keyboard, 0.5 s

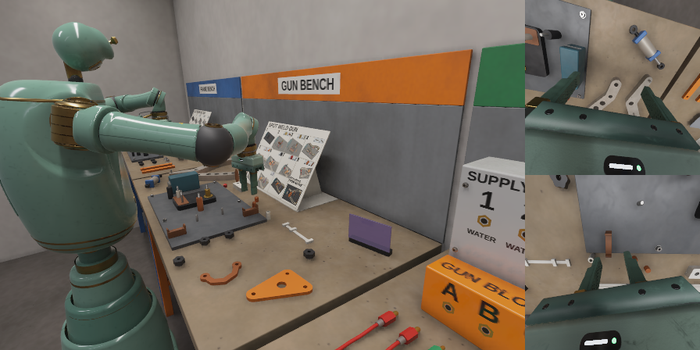R -65 337 910, 0 100 0, -68 0 73, 40. L -453 244 1263, 0 100 0, -48 0 88, 110. Base. Camera 1287, -2 30 95, 100 6 0

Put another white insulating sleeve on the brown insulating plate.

R> d56 f33 s26 e19
